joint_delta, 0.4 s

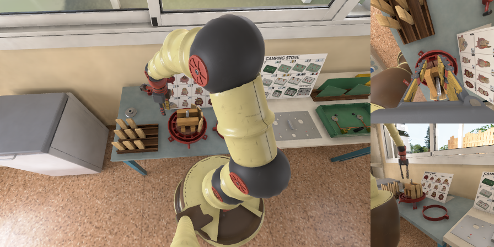R joints -12 1 33 102 -1 44 136, 507 97 1005, 0 -1 -100, 84 -55 0, 32. Torso joints 234. Base. Camera 36 168 1706, 44 -18 -88, -38 -93 0

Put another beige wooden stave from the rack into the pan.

R394549506462512481516500 B500500500
